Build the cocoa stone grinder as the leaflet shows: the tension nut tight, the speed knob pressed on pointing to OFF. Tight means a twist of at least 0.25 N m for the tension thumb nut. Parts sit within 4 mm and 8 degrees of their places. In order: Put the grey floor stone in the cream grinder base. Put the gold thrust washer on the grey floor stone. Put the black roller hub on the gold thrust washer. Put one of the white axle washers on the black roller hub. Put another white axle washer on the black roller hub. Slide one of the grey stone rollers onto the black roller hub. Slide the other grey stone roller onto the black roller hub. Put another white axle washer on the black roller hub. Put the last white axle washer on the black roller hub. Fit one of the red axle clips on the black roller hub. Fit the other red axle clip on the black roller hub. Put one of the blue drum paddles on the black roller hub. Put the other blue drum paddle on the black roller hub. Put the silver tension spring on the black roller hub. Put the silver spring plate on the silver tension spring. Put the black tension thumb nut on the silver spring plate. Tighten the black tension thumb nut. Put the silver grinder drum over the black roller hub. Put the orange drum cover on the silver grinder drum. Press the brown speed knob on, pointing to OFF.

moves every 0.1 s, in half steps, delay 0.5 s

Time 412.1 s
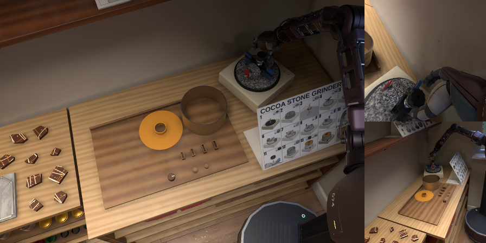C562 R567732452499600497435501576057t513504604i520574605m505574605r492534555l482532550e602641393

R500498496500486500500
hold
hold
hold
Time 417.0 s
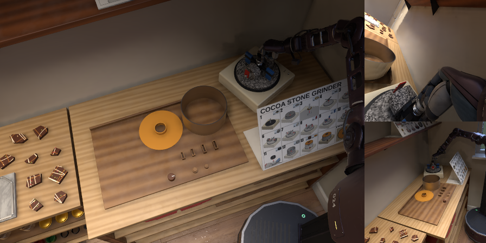C562 R566738448466594506415467541000t517536568i516532602m505536563r492534556l481533550e615655395

R540496501
R538498487i500499500
R534498473i500498500
R525498462i500496499
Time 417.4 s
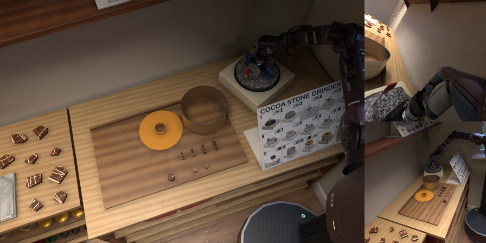C562 R564738455466594506415467541000t518537568i514544606m505536563r492534556l481533550e613662396

R511498452i501494498
R491498450i501493498
R471498455i501495498
R464500477
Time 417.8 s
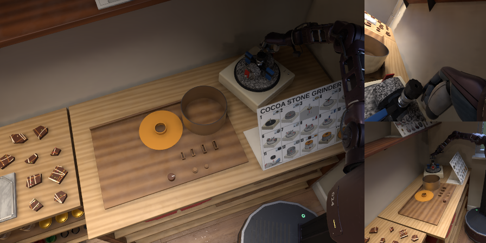C562 R570738457466594506415467542000t518537568i513548607m505536563r492534556l481533550e614662396

R462502495
R464502507i499504502
R468500519
R477502532i499507503
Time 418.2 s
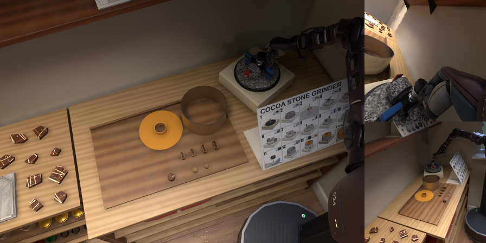C562 R573738449466594507415467542000t518537568i515539604m505536563r492534556l481533550e615656395

R489502542i498509504
R509500544i498508503
R527500536
R536498519i500501500
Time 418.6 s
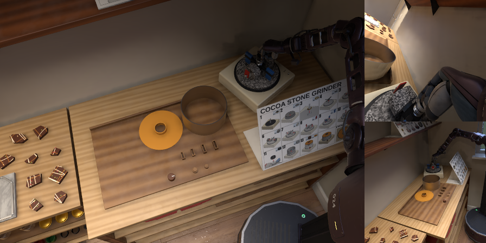C562 R566738448466594506415467541000t517536568i516533602m505536563r492534556l481533550e615656395

R538496503
R534498487i500498499
R530500473i500496499
R523500462i501495499
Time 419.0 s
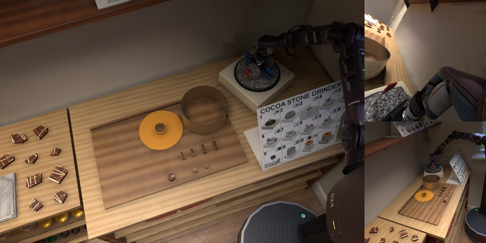C562 R563738454466594506415467541000t518537568i514544606m505536563r492534556l481533550e613662396

R509500452i501495499
R489498450i501493498
R469498457i501496499
R464498475
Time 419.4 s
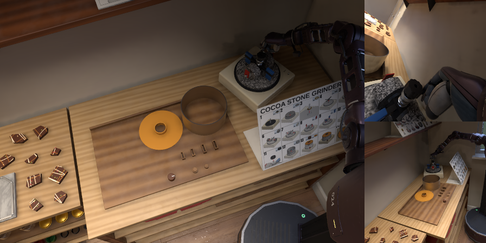C562 R571738457466594506415467542000t518537568i513547606m505536563r492534556l481533550e614662396

R462500491i500501500
R466500507
R470500520i499504502
R479500530i498509504
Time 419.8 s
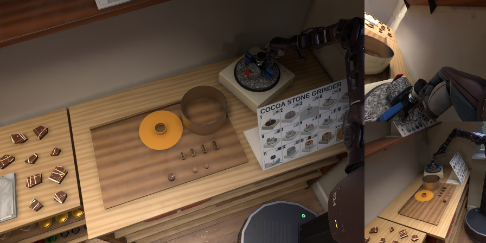C562 R573738449466594507415467542000t518537568i515538604m505536563r492534556l481533550e615656395

R491500542
R509500546i498509504
R527502540i499504501
R528500522i499500500
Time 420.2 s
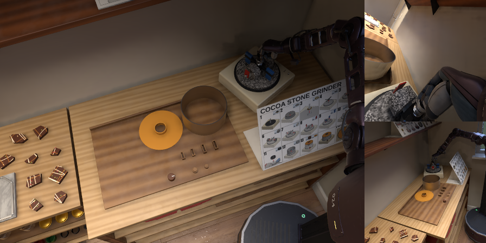C562 R566738448466594506415467541000t518537568i516532601m505536563r492534556l481533550e614655395

R518496504
Ri500499500
hold
hold
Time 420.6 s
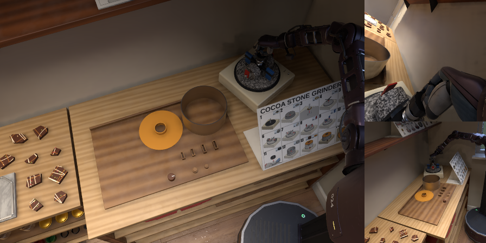C562 R564738456466594506415467541000t518537568i514544606m505536563r492534556l481533550e613662396

R516498496i500497499
R530500491i500496499
R534500479i500496499
R527500468i501494498
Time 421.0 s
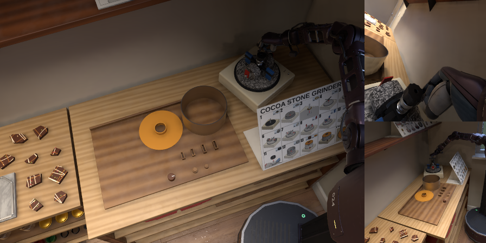C562 R567738458466594506415467541000t518537568i514545606m505536563r492534556l481533550e613664396

R515500458i501492498
R499500452i501492498
R479500452i501494498
R467498465i501496499
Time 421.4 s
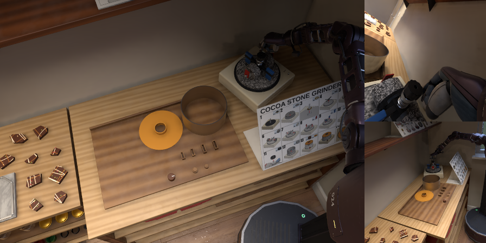C562 R570738458466594506415467541000t518537568i513548607m505536563r492534556l481533550e613663396

R466500483i500498499
R466502499i500501500
R466500513i499503501
R470498524i499506502
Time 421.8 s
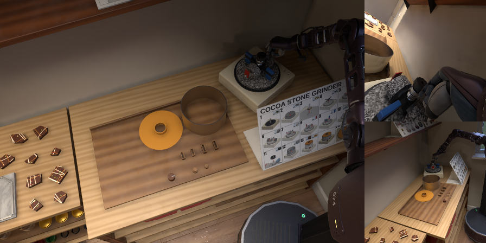C562 R574739451466594506415467542000t518537568i515539604m505536563r492534556l481533550e614657396

R483498538i499507503
R499498546i499507503
R521500544i499506502
R534500529i499500500
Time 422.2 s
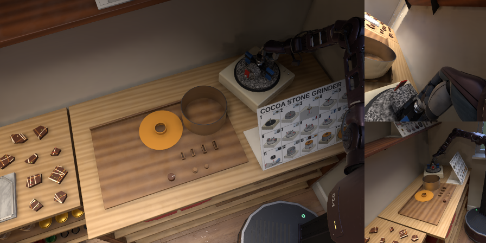C562 R568739447466594506415467541000t517536568i516534602m505536563r492534556l481533550e614655395

R538498511i499499500
R538496495i500494498
R534498481i501494498
R527498470i501493498
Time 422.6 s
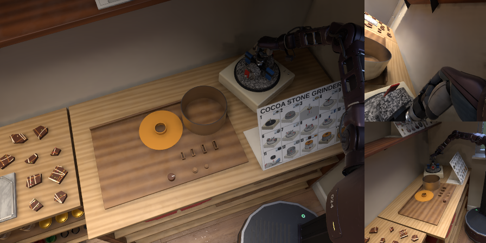C562 R562739453466594506415467541000t517537568i515542605m505536563r492534556l481533550e613661396

R515498458
R499498452i500498499
R483498458i500499500
R471498471
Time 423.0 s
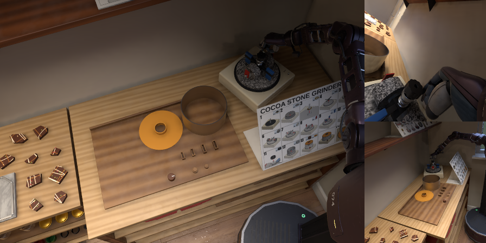C562 R570739458466594506415467542000t518537568i513547606m505536563r492534556l481533550e613663396

R466500485
R464500497i499503501
R464498511i499504502
R468498523i499505502
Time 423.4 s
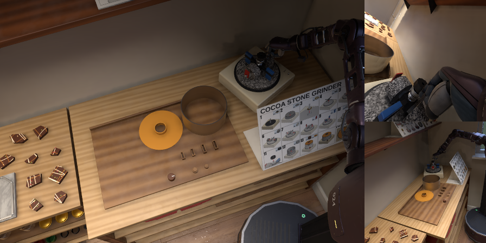C562 R573739450466594506415467542000t518537568i515538604m505536563r492534556l481533550e614657396

R475498540i498509504
R485494550500500498500i498511504
R501472538500502492500i498509503
R510452512498502484500
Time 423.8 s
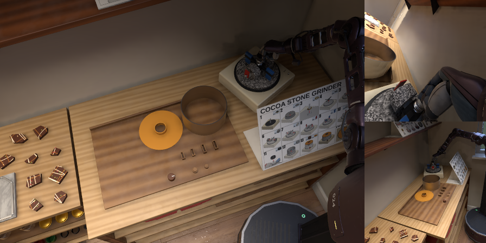C562 R568739448466594506415467541000t517537568i516532601m505536563r492534556l481533550e613655395

R510446490496500474500i500499500
R510456480493500466500i501497499
R512468482493500462500
R512474488493500464500
